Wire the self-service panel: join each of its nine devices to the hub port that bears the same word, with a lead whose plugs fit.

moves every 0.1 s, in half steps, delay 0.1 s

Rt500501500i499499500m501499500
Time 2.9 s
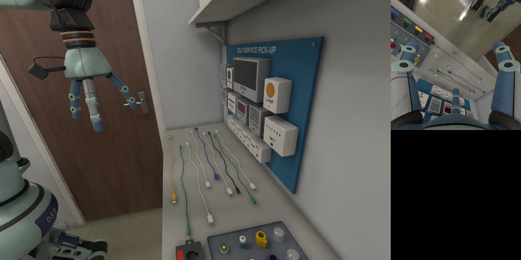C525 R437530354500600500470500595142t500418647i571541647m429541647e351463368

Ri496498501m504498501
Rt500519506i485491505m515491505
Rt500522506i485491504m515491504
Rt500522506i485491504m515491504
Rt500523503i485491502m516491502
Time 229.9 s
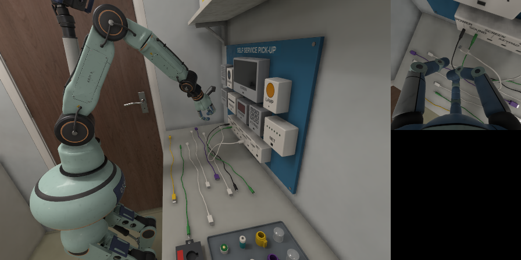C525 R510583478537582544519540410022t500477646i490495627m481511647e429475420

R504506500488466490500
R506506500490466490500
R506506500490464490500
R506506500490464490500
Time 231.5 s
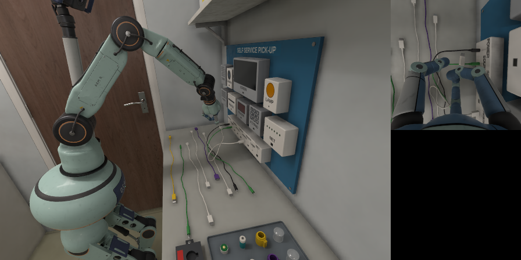C525 R516590478515584552597498475022t500477646i490495627m481511647e442484421

R514510502498464486500
R516510502498466486500
R514512502500466486500
R516514502500466484500
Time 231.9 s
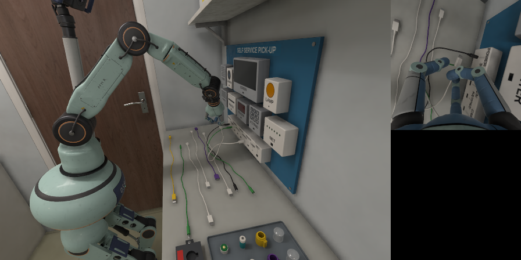C525 R518592479509583555599488502022t500477646i490495627m481511647e447489421

R518514500500466484500
R518514500500466484500
R520516502500466484500
R516512502500474488500
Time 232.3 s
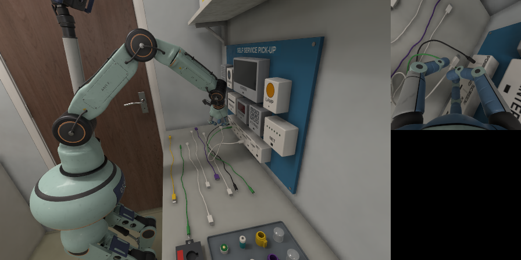C525 R523595479505582557593475528022t500477646i490495627m481511647e452494422

R510510500500482492500
R504506500502490496500
hold
hold
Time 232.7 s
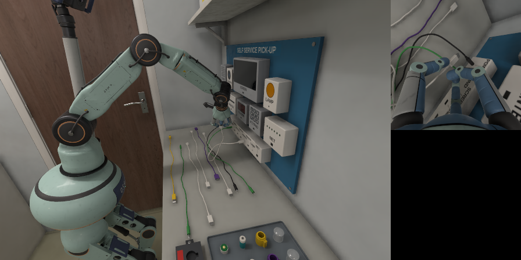C525 R524597479503582558589472536022t500477646i490495627m481511647e454497422

R500506500
R502512500498500498500
R502514500
R500516500
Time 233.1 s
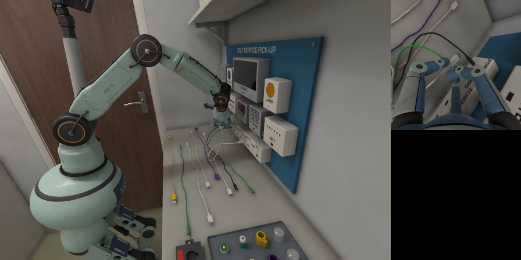C525 R524599479503582557589471536022t500477646i490495627m481511647e454497422

R500514500
R500514500
R502510500
R502508500
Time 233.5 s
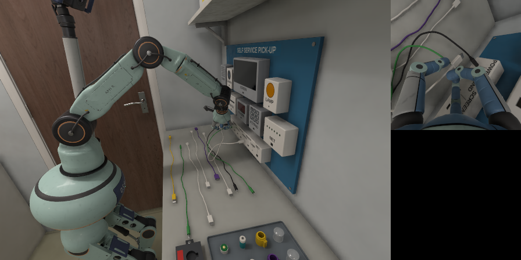C525 R524602479503582557589471536022t500477646i490495627m481511647e455499422

R500504500
hold
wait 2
R498502496
R496502492
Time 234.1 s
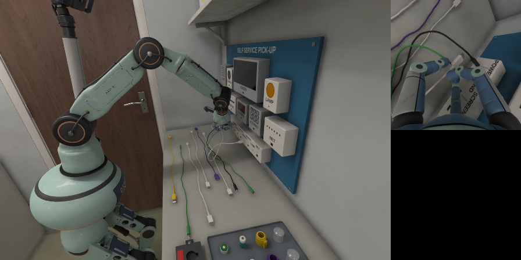C525 R524602479503582557589471536022t500477646i490495627m481511647e455499422

hold
hold
hold
Rt500509501m506496501
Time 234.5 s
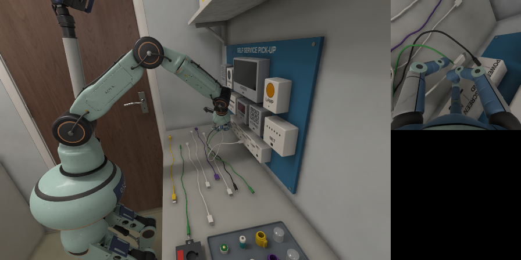C525 R524603478503582557589471536022t500477646i490495627m481511647e455499422

hold
Rt500510500m507496500
Rt500506499m507496498
hold
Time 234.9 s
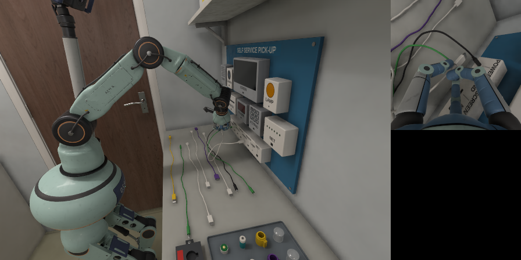C525 R524603478503582557589471536008t500488647i490495627m488507647e455499422

hold
Rt500502499m504498499
Rt500503499m505498499
Rt500504499m506497499
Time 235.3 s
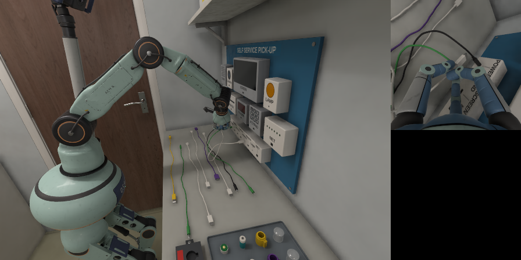C525 R524603478503582557589471536006t500489647i490495627m490506647e455499422

Rt500505499m507496498
Rt500506498m507495497
Rm506494495
R500498500500502500500
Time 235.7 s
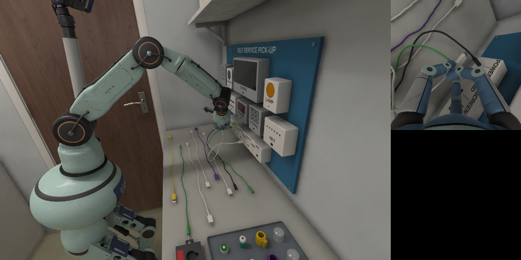C525 R524603478503582557589471536004t500491647i490495627m492506648e455499422

R498490500500508498500
R494482500500514496500
R492472502502522492500
R494468502502526492500
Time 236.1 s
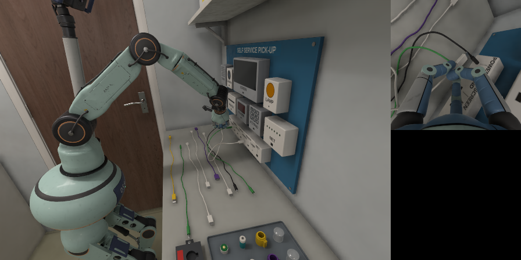C525 R523599479512581557591468526004t500491647i490495626m492506647e451493422

R496480500500518496500
R498494500500506498500
R500500500
hold
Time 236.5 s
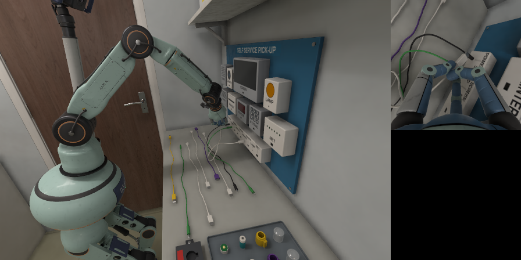C525 R523596479518581556592466519004t500491647i490495626m492506647e448490421

R500498500500502500500
R492494504502508500500
R484486508502514498500
R478476510502522496500
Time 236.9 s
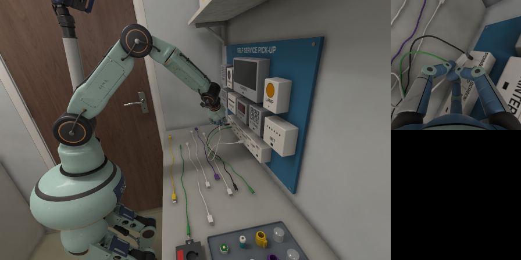C525 R521594479522580556593465513004t500491647i490495626m492506647e445487422

R476472510502530496500
R480474508502532496500
R486476508502534496500
R490478506502532496500
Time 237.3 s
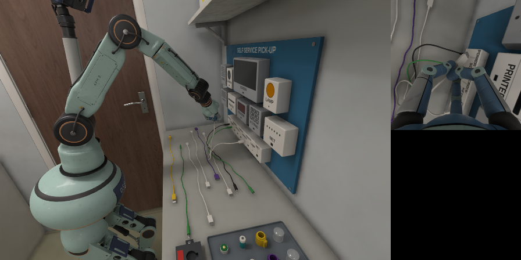C525 R517589481537578550592462490004t500491647i490495626m493506647e437480422

R494480504502532496500
R498484502504534498500
R500488502502532498500
R508492490494526494500
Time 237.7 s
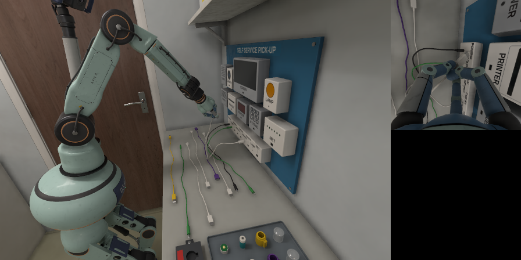C525 R517585481549577542587461470004t500491647i490495626m493506647e432478423

R516496480488520490500
R514494486490522492500
R510492500496530496500
R506490506498534498500
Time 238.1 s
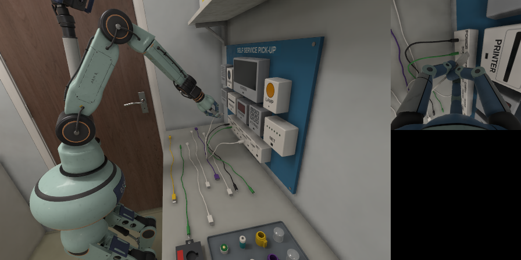C525 R520583478560576525576454454004t500491647i490495626m493506647e430477426

R502488504498532498500
R500486504500534498500
R496488506500534498500
R494488508498534500500
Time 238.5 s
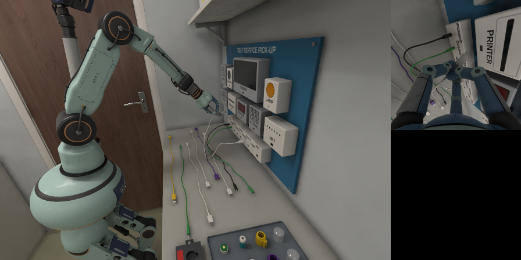C525 R520581479565575509562453437004t500491647i490495626m493506646e429478430

R492488512500532502500
R500490520506530504500
R512492524508528504500
R526496514504516502500
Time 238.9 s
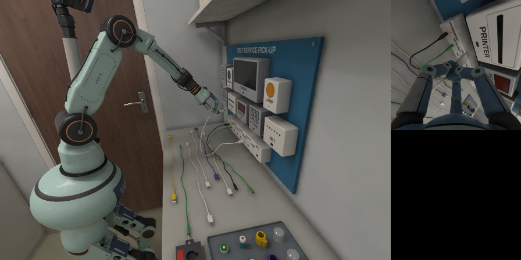C525 R520579482564577496547457423004t500491647i490495626m493506646e430480435

R536498502
R526498496
R510500498
hold
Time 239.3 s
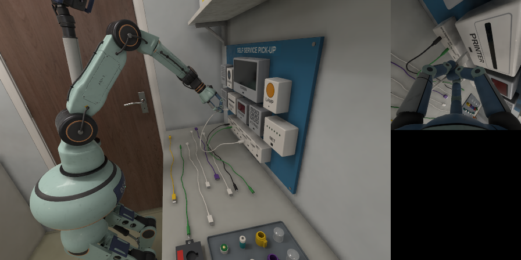C525 R525578482564577495545458422004t500491647i490495626m493506646e432482436

hold
hold
hold
R504498502504500502500
R508498504508500504500
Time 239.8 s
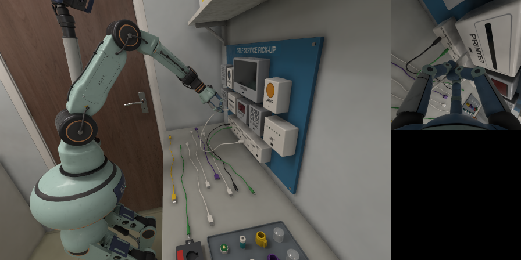C525 R526578483563577496546459421004t500491647i490495626m493506646e432482436

R508498504510500506500
R508500502508500506500
R506498500506500504500
hold
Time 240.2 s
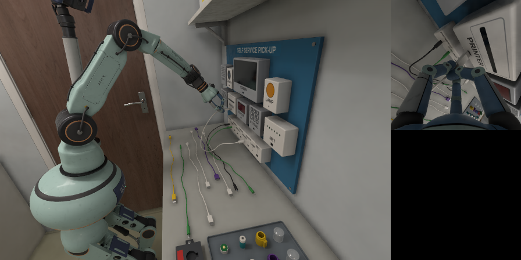C525 R527578483560580501547465419004t500491647i490495626m493506646e433483435

hold
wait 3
R502500500
R504500500
R504500500
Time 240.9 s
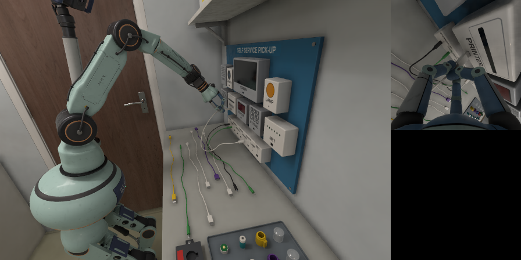C525 R528578483560580501547465419004t500491647i490495626m493506646e433483435

R504500500
hold
R502500500
hold
R502502500
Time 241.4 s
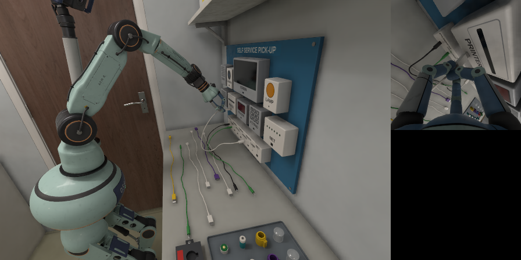C525 R528578483560580501547465419004t500491647i490495626m493506646e434483435

hold
hold
R504500500
hold
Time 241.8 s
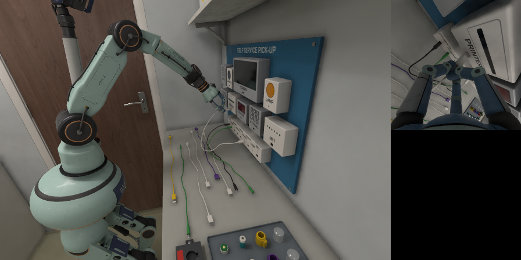C525 R528578483560580501547465419004t500491647i490495626m493506646e434483435

R506502500
R508502500
R508502500
R508502500
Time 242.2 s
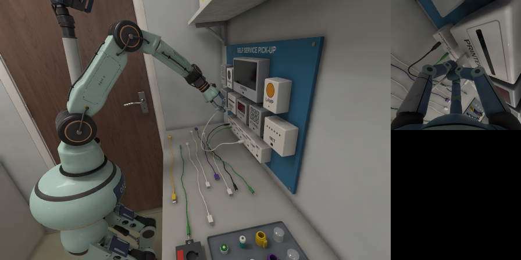C525 R529578483560580501547465419004t500491647i490495626m492505646e434483435

R508502500
R508500500t500500499m499500500
R508500500m498500501
Rt500500498
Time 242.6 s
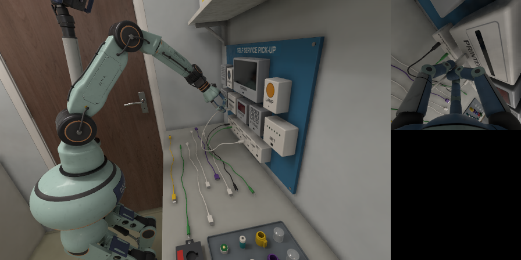C525 R529578484560580501547465419006t500489647i490495626m491505647e435484435

Rt500502498
Rt500505497m501500500
Rt500507497m502500500
R506500500
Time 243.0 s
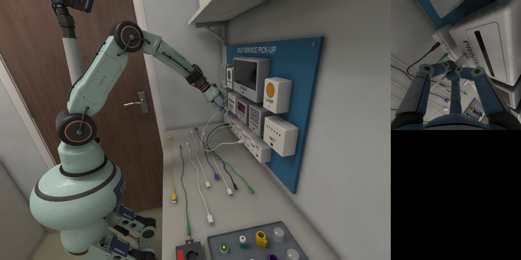C525 R530578484560580501547465419006t500490646i490495626m490505647e435484435

hold
R510498500
hold
R512498498t500500501m502500499
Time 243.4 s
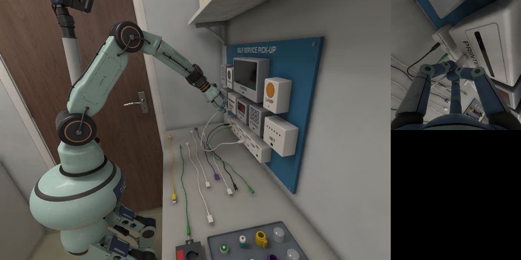C525 R530578484560580501547465419006t500490646i490495626m490505648e435484435

R514498500t500502501m503500498
R514500500t500504500m504500497
Rt500507498m505501497
R510500500t500510496m506501497
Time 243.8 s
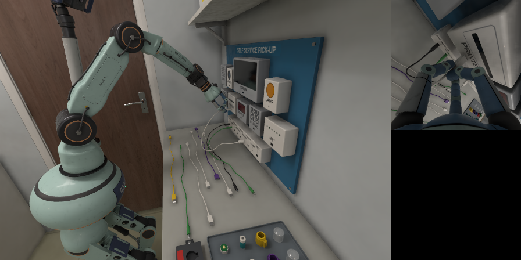C525 R531578484560580501547465419006t500489648i490495626m491505646e435485436

Rt500511494m506500498
hold
hold
Rt500498501m500497501
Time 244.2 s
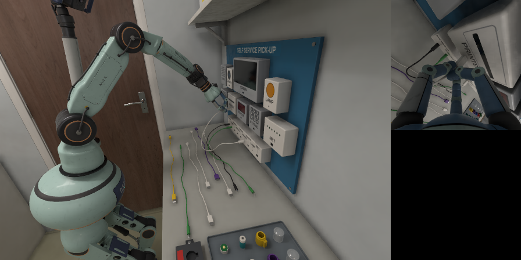C525 R531578484560580501547465419004t500492646i490495626m492507646e435485436

R508498498t500497501m499495501
R506498500t500498500m499494501
R502500500t500502498m501495500
R498502502t500506496m503497499
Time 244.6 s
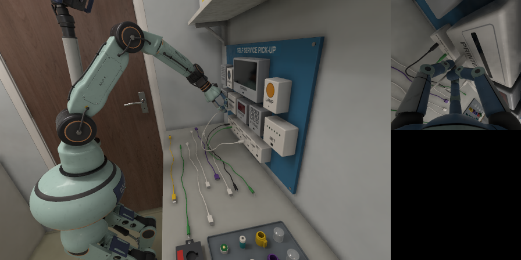C525 R531578483560580501547465419007t500488647i490495626m489502648e435484435

R496500500t500509494m505500497
R494500500
R494500498
R494498498
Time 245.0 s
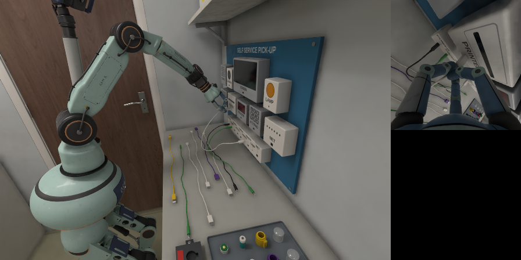C525 R530579484560580501547465419003t500492644i490495627m491505647e435484435

R494498498
hold
hold
hold
Rt500491500m494504500
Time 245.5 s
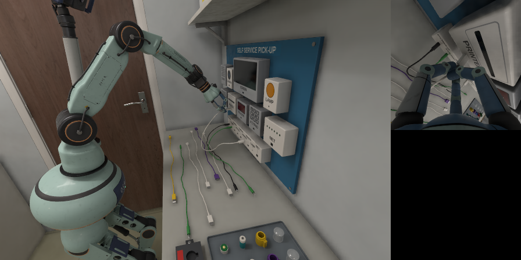C525 R530579484560580501547465419002t500493643i490495627m492505647e435484435

Rt500492498
Rt500491499m494504500
Rt500492500m493504499
Rt500496501i500499500m494503500
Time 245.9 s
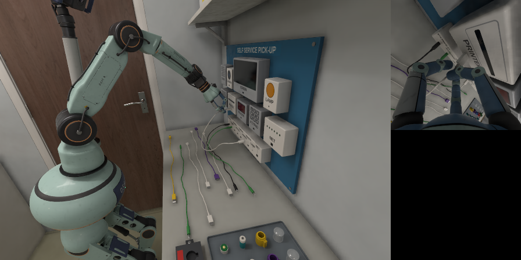C525 R529578483560580501547465419015t500482642i490495627m485509646e434484435

Rt500500501
Rt500503499
hold
Rt500502498
Rt500501499
hold
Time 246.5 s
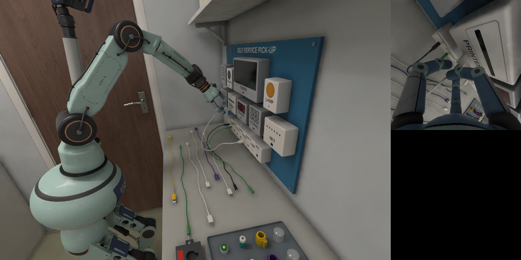C525 R529578483560580501547465419017t500484641i490494627m481511647e434484435

hold
R492480500504502498500
R482460496510506498500t500501499
R474452486516516498500
R474458480518524500500
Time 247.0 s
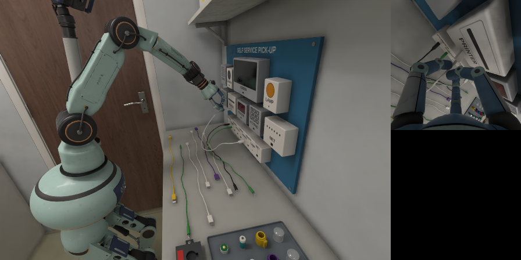C525 R526571482561579503541471414017t500484640i490494627m481511647e430479432

R484474486512516500500
hold
hold
hold
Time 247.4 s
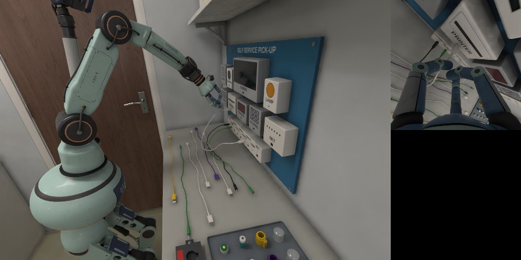C525 R524568480562579503535475410017t500485640i490494627m481511647e427477430

R492490488508514502500t500499495i512507505m503498491
R482482476518526502500t500493492i526516506m498501488
R480482474520528502500i524514505m496502491
R482488476520530502500i519511502m497502494
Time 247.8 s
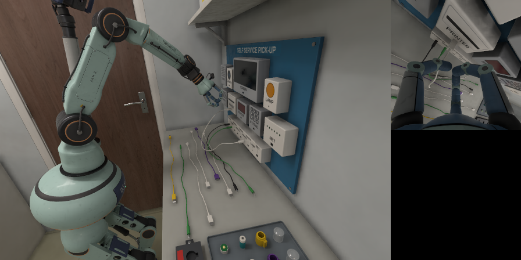C525 R521565476561579502522486403020t500479633i510506632m481511636e424474427

R484496476520532504500t500498500
R486502476518532506500
R488510476516530506500
R492516476516530504500
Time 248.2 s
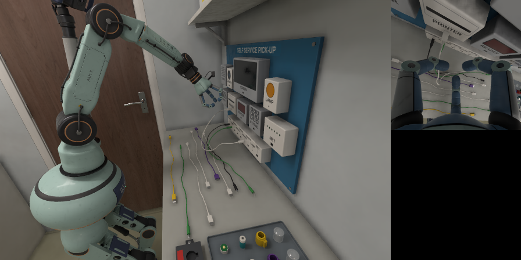C525 R518566471558581499498500400029t500477633i519511632m480512633e422472424

R494518474516532504500
R496518470514532506500
R498520466514534506500
R498520464514534504500
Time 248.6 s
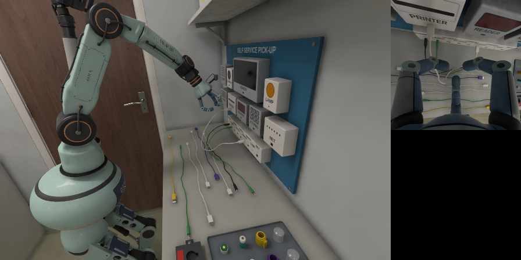C525 R517570464554584494473511404029t500477633i520511632m480512633e423472423

R500518462512532502500
R502516460510532502500
R502518458512534504500
R502518458512536504500
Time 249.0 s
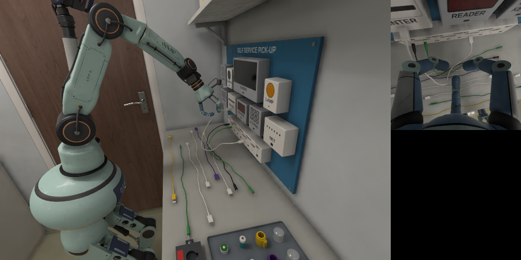C525 R517574455550586489449519416029t500477633i520511632m480512633e425473422

R500518456510534502500
R500518456510534500500
R500516456510534500500
R502516454510534502500
